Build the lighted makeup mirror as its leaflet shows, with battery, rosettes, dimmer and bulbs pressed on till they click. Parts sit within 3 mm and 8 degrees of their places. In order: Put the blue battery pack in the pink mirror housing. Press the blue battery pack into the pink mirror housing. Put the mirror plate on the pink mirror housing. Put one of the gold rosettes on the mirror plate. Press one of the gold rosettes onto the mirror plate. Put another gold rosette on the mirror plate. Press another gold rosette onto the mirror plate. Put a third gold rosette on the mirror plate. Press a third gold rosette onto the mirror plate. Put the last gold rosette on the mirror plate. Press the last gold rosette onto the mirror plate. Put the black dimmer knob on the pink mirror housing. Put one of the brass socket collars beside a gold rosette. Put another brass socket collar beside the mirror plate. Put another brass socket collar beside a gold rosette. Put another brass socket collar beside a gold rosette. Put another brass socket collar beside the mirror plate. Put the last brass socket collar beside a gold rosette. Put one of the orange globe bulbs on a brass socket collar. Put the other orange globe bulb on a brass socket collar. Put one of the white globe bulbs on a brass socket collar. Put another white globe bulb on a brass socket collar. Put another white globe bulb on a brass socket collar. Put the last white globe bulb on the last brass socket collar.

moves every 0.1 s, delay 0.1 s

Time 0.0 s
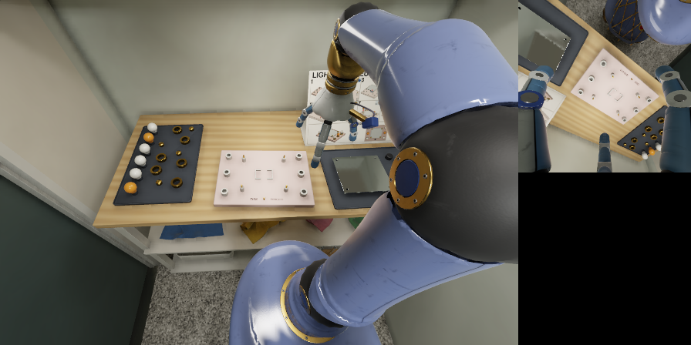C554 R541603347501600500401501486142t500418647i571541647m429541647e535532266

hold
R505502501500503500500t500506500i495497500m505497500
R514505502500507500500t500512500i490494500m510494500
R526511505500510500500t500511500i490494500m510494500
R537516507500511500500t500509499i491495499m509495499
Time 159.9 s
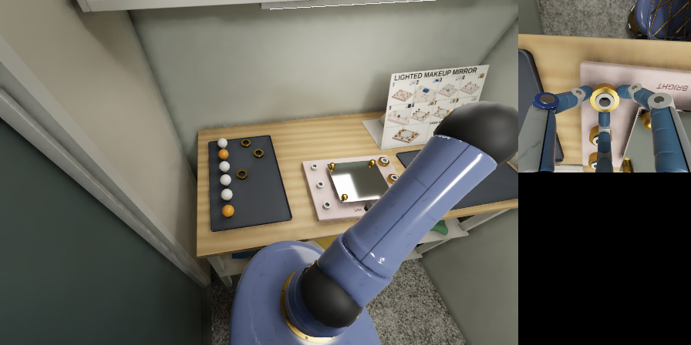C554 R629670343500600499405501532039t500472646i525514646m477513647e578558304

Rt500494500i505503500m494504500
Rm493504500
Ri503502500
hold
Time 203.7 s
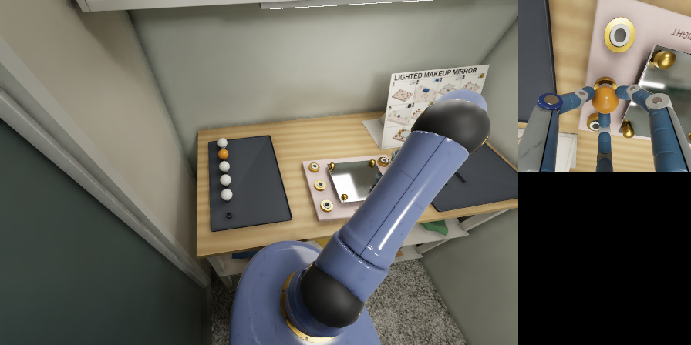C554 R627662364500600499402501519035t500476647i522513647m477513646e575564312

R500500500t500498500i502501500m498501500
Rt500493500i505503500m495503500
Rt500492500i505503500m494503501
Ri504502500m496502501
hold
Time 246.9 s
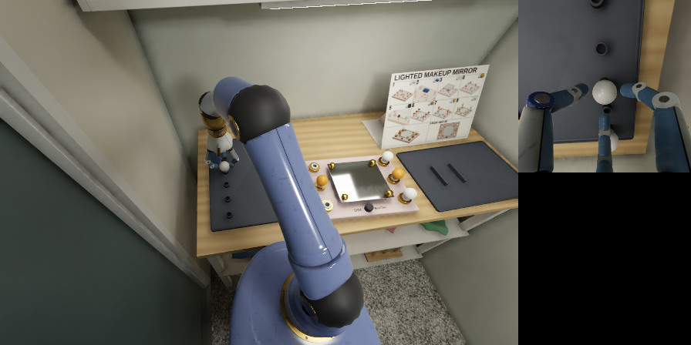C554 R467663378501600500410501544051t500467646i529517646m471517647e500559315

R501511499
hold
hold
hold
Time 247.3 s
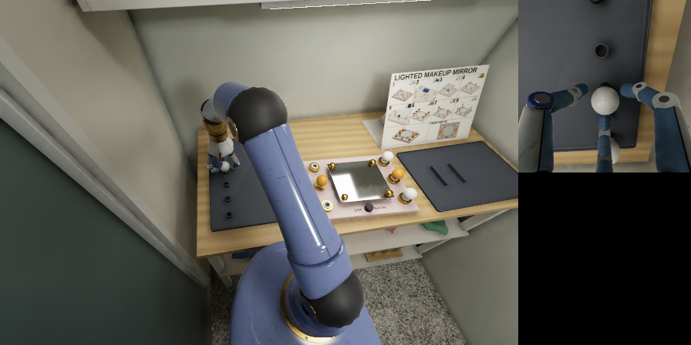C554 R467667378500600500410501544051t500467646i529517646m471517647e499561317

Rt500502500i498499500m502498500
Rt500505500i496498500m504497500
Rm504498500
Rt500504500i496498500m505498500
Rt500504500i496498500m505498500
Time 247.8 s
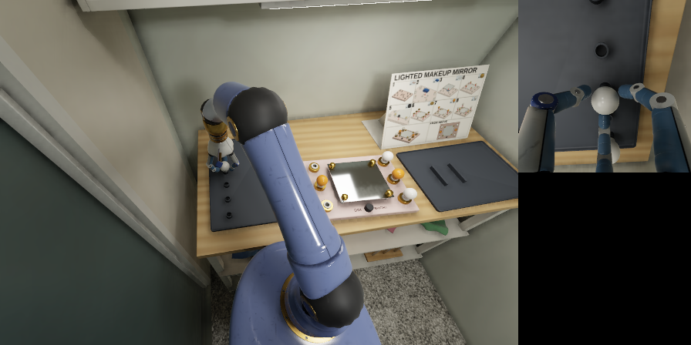C554 R467667378500600500410500544042t500471646i526515646m475515647e499561317

Rt500504500i496498500m504497500
Rt500504500i496498500m504497500
Rt500501500i500499500m501499500
Rt500505498i493495497m509495496
Rt500511495i485491493m516491492
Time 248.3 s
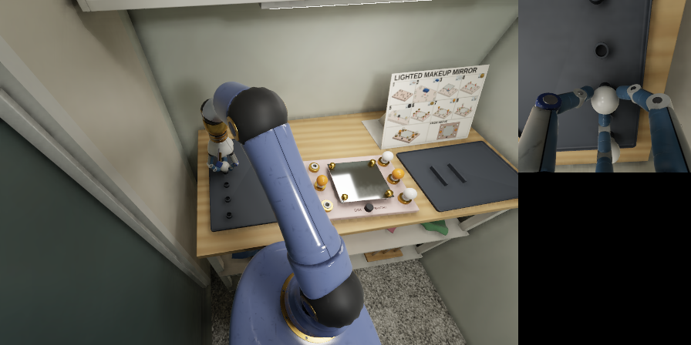C554 R467667378500600500410500544036t500474647i523514647m478513647e499561317

Rt500515493i481489490m520489489
Rm518490491
hold
Ri482490491
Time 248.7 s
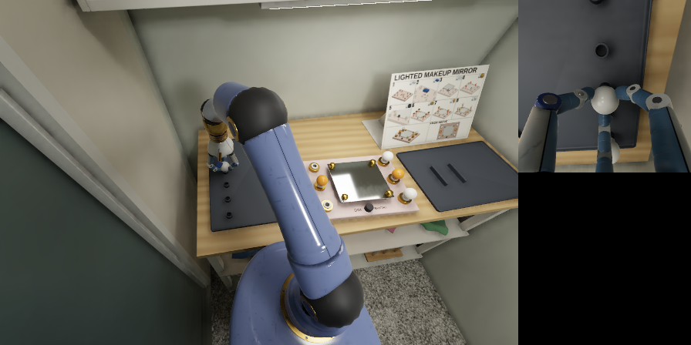C554 R467667378500600500410500544032t500476646i522512646m480512646e499561317

R500498500t500513495
R500492500
R500484500
R500477500
R500475500
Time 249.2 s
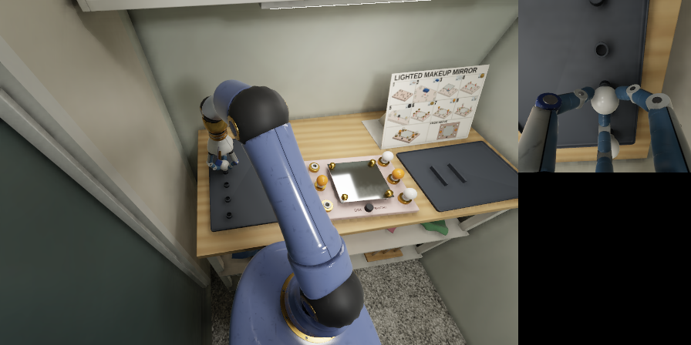C554 R467664378500600500410500544032t500476646i522512646m479512646e500560316

R500484500
R500494500
hold
hold
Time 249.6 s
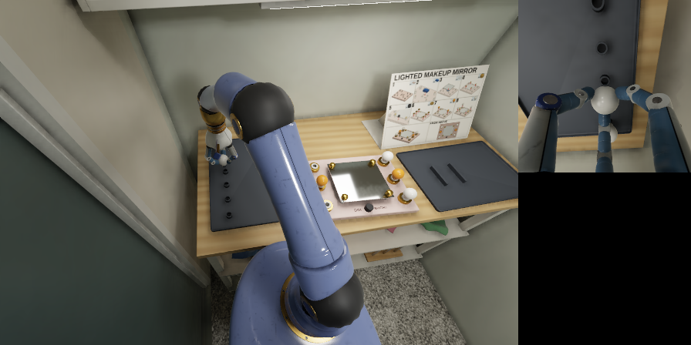C554 R467657378500600500410500544032t500476646i522512646m479512646e501557314

R510499500500501500500
R521498501500503500500
R535496501500504500500
R545495500500504500500
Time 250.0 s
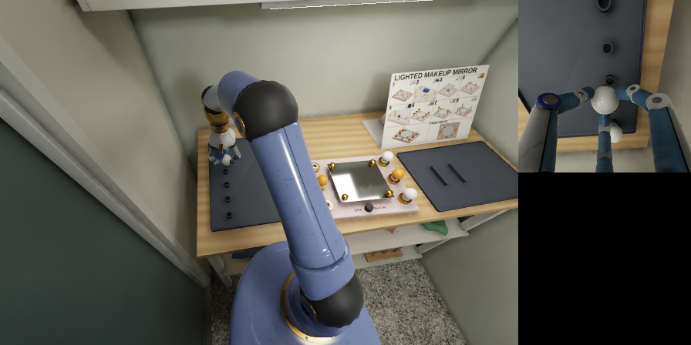C554 R472657378500600500411500546032t500476646i522512646m479512646e503556314

R552495500500504500500
R555495500499505500500
R556495501499505500500
R556494501500505499500
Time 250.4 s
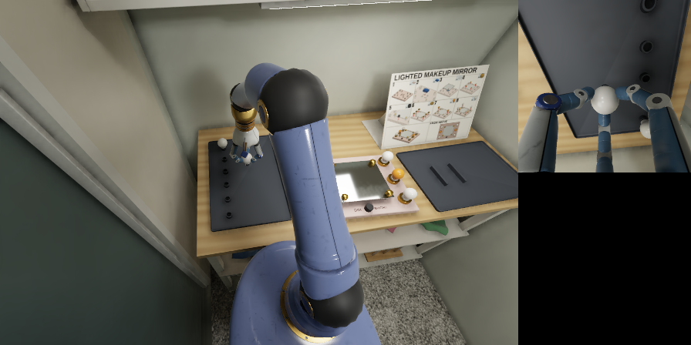C554 R493655378500600500414500551032t500476646i522512646m479512646e513550311

R556494501500505499500
R556495501500505499500
R556495501499505500500
R556495501499505500500
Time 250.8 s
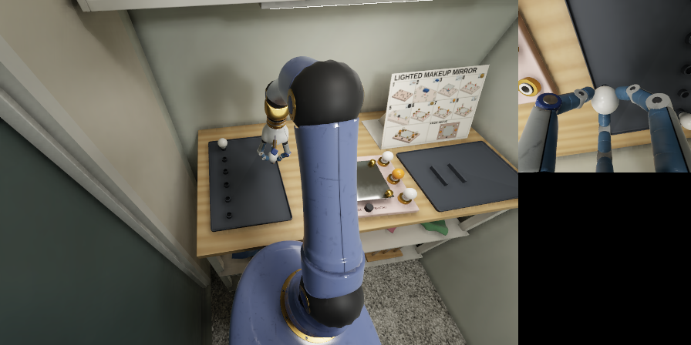C554 R517653378500600500418500557032t500476646i522512646m479512646e522547309

R556495500500505499500e516498500
R555495500500504499500e514500501
R554498501500504499500
R550503501500504500500
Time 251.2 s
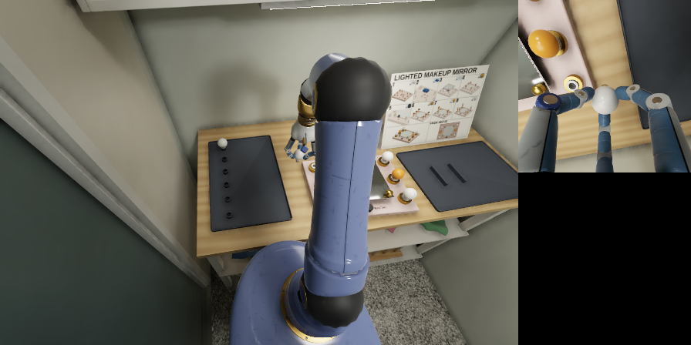C554 R540651378500600499422500563032t500476646i522512646m479512646e530546309

R532511501
R514516500500501499500
R503512500m518491491
hold
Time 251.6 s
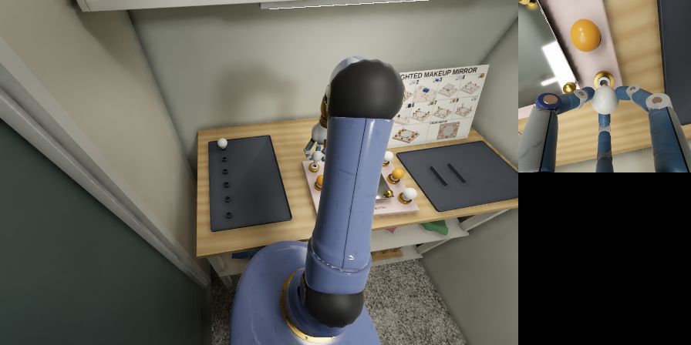C554 R555655379500600499425500566032t500476646i522512646m479512646e535548313

hold
hold
hold
R500503500
R500507501
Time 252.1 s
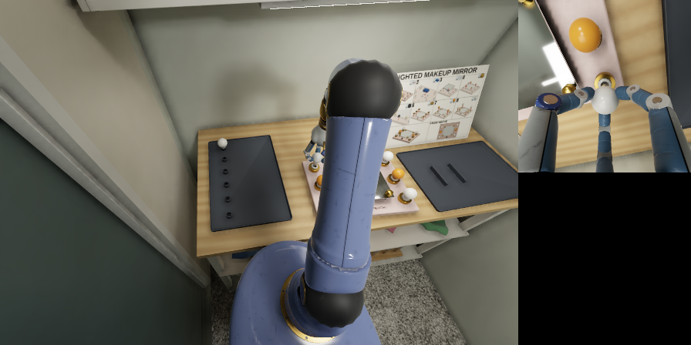C554 R555656378500600499425501566032t500476646i522512646m480512646e535549313

R500509501
R500508500
R500505499
hold
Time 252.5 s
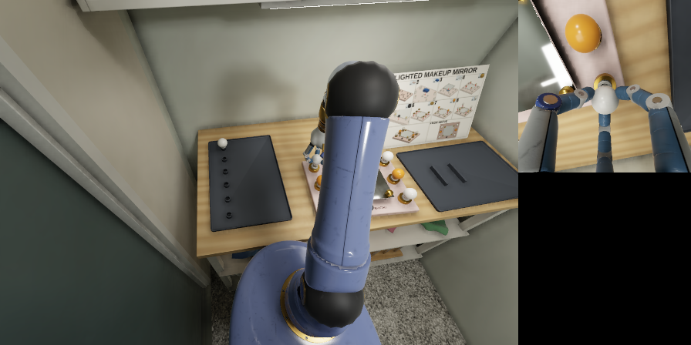C554 R555659379501600499425501566032t500476646i522512646m480512646e535550315

hold
hold
R500504500
R500508500
R500508500
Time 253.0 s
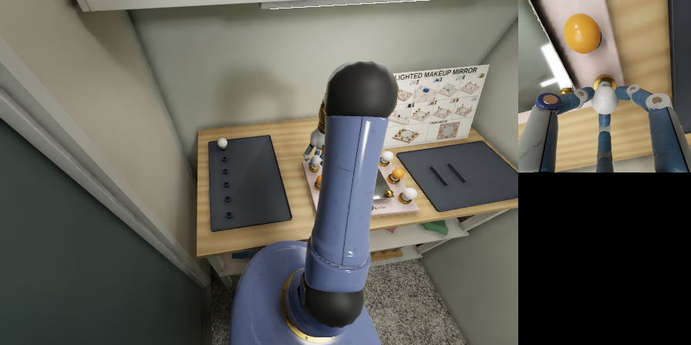C554 R555660379501600499425501566032t500476646i522512646m480512646e536550315

R500506500
R500505500
R500507500
hold
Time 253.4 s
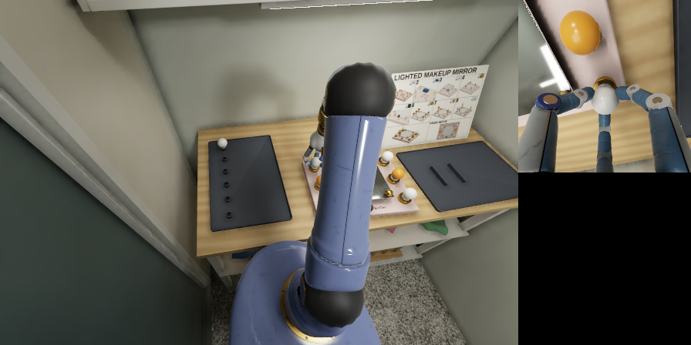C554 R555663379501600499425501566032t500476646i522512646m480512646e536551316

hold
R500502500
R500498500
R500498500
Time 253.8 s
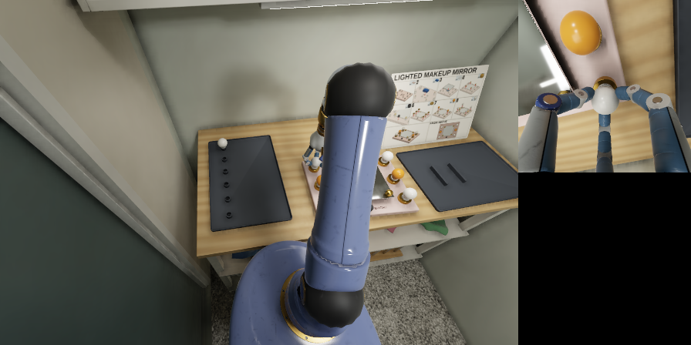C554 R555662379501600499425501566032t500476646i522512646m480512646e536551316

hold
Rt500514494i481491491m518492492
hold
hold
R500498500
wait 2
Rt500507497i490495496m510495496
Rt500499500i499500500m500499500
Ri501500500m499500500
Rt500499500i501501500m499501500
R500499500t500498500i501501500m499501500
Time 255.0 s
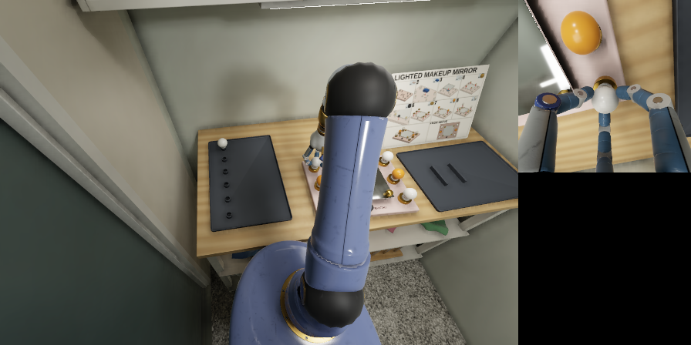C554 R555662379501600499425501566035t500475646i523513646m478512647e536551316

Rt500497500i502501500m498502500
Rt500494500i505503500m494504500
Rt500494500
Rm495502500
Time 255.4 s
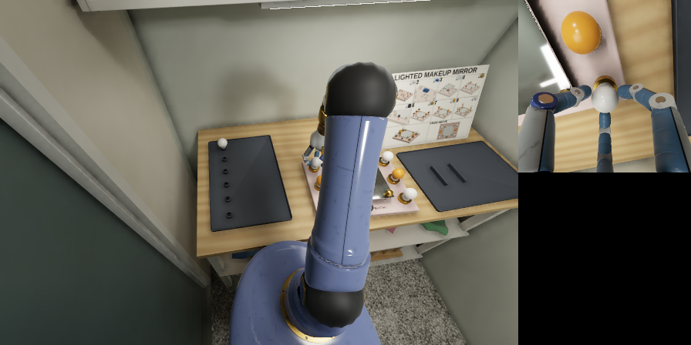C554 R555662379500600499425501566044t500470646i526515646m474515647e536551316

hold
R500495500i501500500
R500487500
R494478501
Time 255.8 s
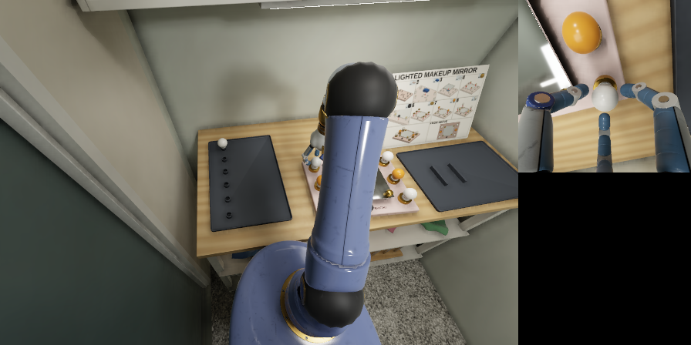C554 R555660379500600499425501566050t500467646i529517646m471516647e536551315

R485472505500500501500
R472475509
R459485513501500501500
R451495516501500501500
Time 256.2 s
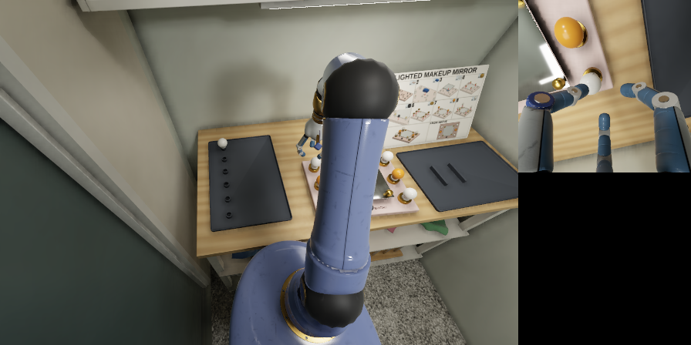C554 R546650381500600500425500566050t500467646i529516646m471516647e533548312

R448499517501500502500
R448501517501500502500
R448501516502500502500
R449501516502500502500
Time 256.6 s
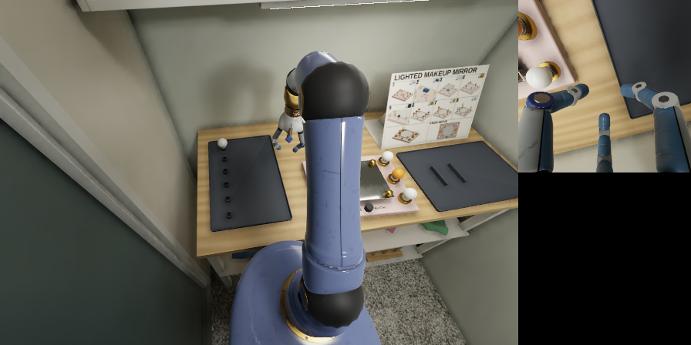C554 R524650389498600501425498566050t500467646i529516646m471516647e526550314

R449500517502500503500
R449501517502500503500
R449501516502500502500
R450500516502500502500
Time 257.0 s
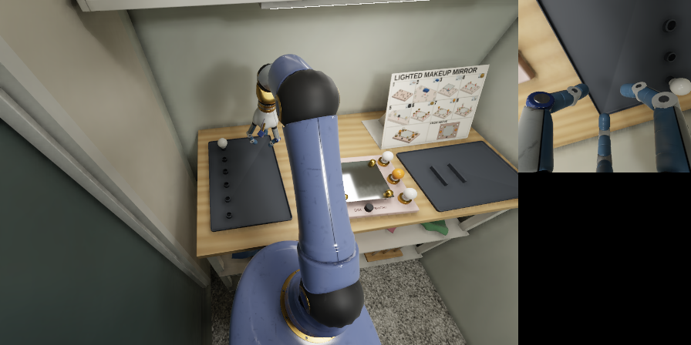C554 R502650396495600504425494566050t500467646i529516646m471516647e518555319

R449500517502500503500e476518510
R449501517503500503500e476521511
R448501517e477524512
R450503516502500502500e478528513
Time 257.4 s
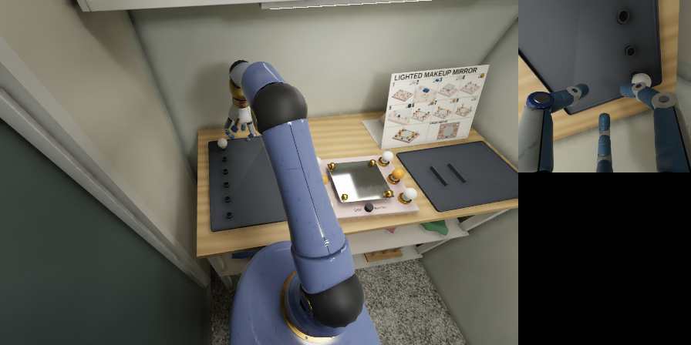C554 R481650404492600506425490566050t500467646i529516646m471516647e508563324

R454507515502500502500
R465512512
R481516506
R494515502
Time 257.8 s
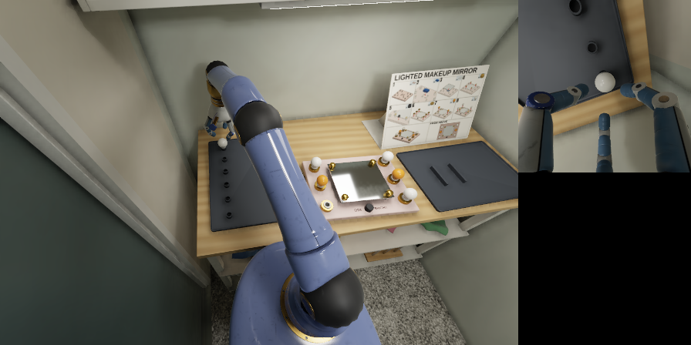C554 R464654409491599508426488566050t500467646i529516646m471516647e500576330

hold
hold
hold
hold
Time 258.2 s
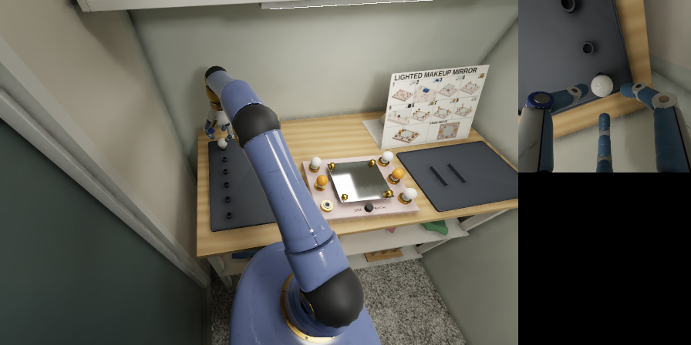C554 R463657410491599508426488566050t500467646i529516646m471516647e498579330

R501512501
R501524501501499500500
R500525501
R500519500
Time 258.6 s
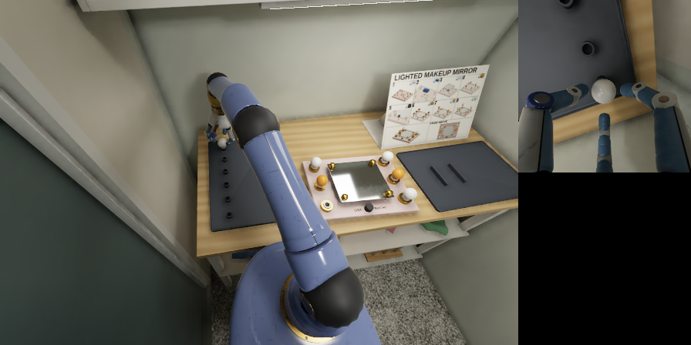C554 R463664410491599509425487565050t500467646i529516646m471516647e498580331

R500511500
hold
hold
hold
Rt500504501i496498501m505498500
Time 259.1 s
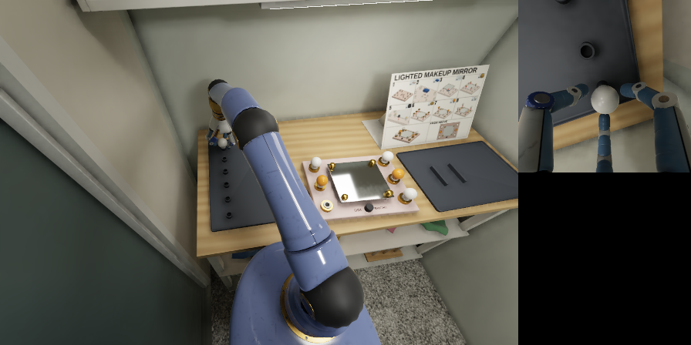C554 R463668410491599509425487565050t500467646i529516646m471516647e498582332

hold
Rt500504500i496498500m505497500
Rt500506500i494497500m505497500
Ri495497500m505497500
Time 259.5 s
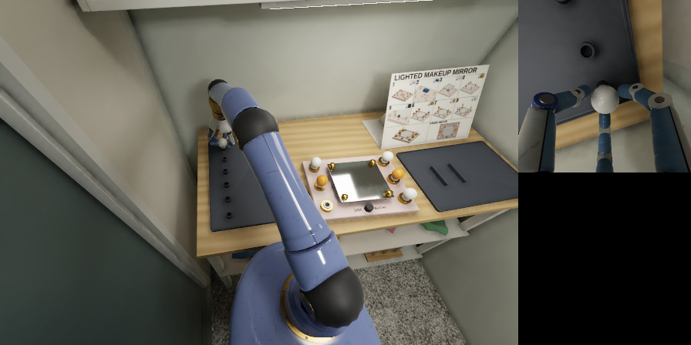C554 R463667410491599509425487565041t500471647i525514647m476514647e498582332

Rt500505500i495497500m505497500
Rt500500499i499499499m502499500
Rt500507498i491494496m507496497
Rt500513495i484490492m514492493
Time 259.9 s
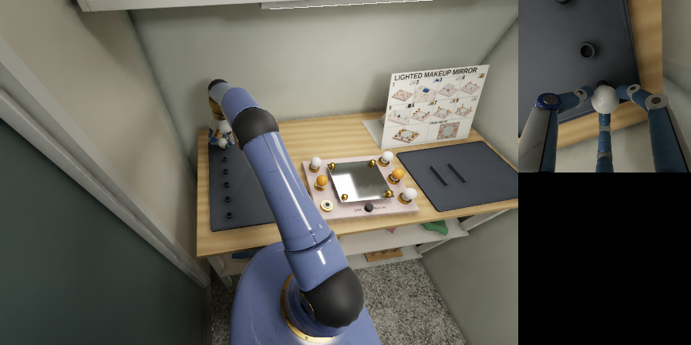C554 R463667410491599509425487565036t500474647i523513647m479512647e498582332

hold
hold
Rt500511496
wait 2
R500495500
R500488500
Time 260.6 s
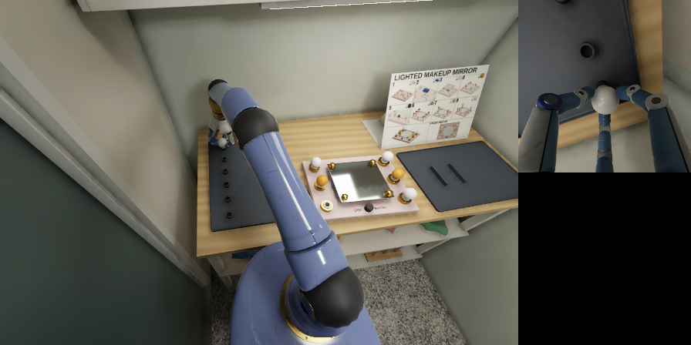C554 R463667410491599509425487565033t500476647i522513647m480512646e498582332

R500480499
R500475499
R500479500
R501489500
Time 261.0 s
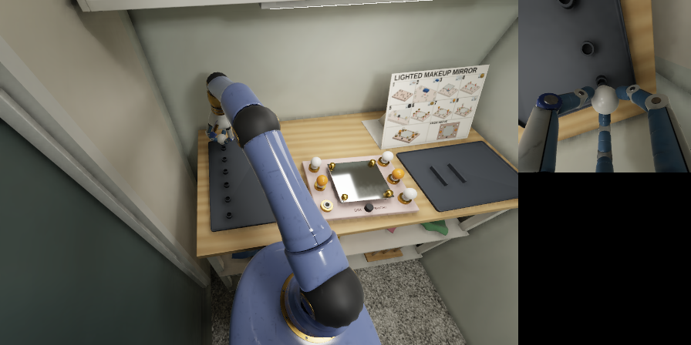C554 R463660410491599509425487565033t500476647i522513647m480512646e499579331

R501498500499500500500
hold
hold
R507499494
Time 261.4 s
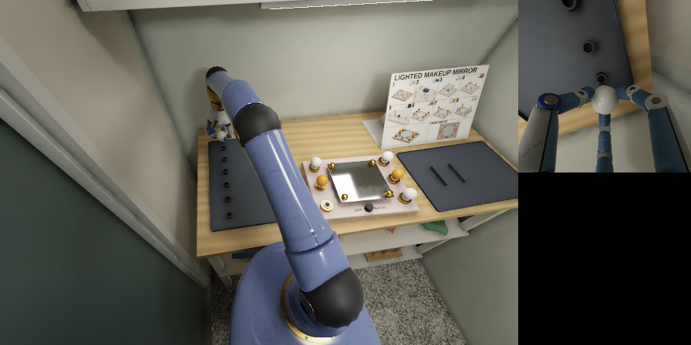C554 R463657410491599508425487565033t500476647i522513647m480512646e499578330

R516498488
R527497480t500512495m514492493
R536496473t500511496m513492494
R542496468t500512495i484490492m515491493
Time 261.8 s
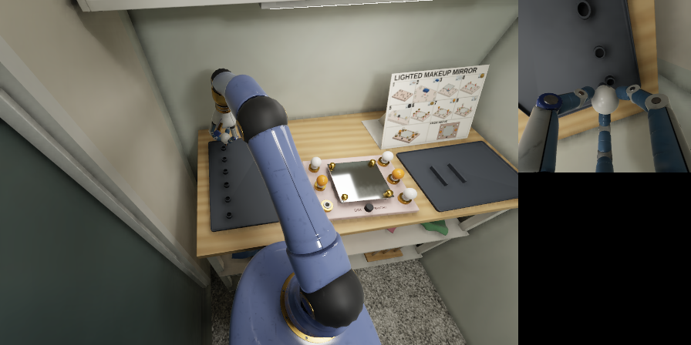C554 R469657405490599509425487565033t500476647i522513647m480512646e502570327

R543495467t500514494i482489491m517490491
R545496467t500515493i480488490m519489490
R545496467
R545496467t500515494i480487490
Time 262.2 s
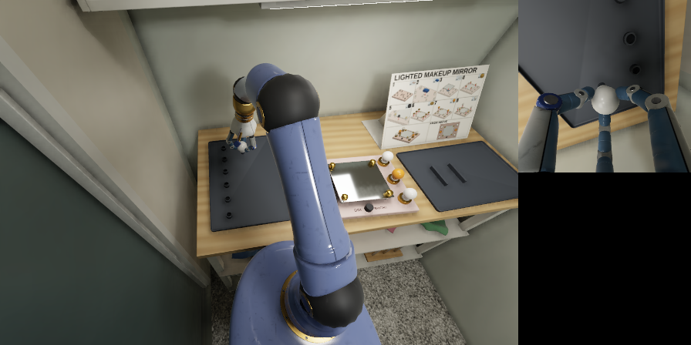C554 R487655391490599509425486565032t500476646i521513647m480512646e512554316

R545496467
R544496467
R544496467
R545496467
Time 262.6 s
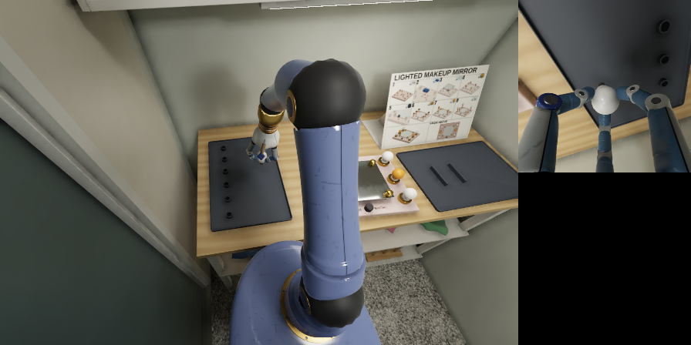C554 R506654377490599509425486565032t500476646i521513647m480512646e522545305

R545496467
R545496467
R544495468
R544495468
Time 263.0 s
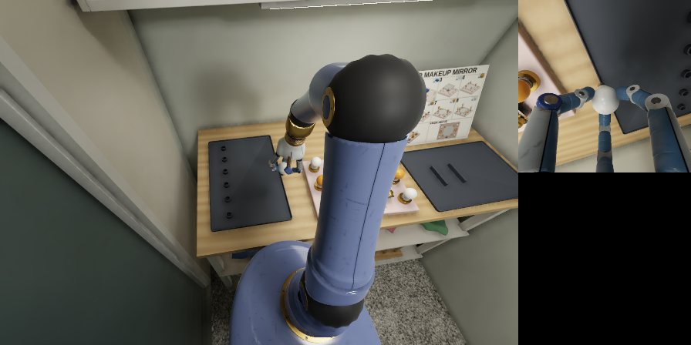C554 R524652362490599509425486565032t500476646i521513647m480512646e530538294

R544496467
R545497467
R545497468
R543500469
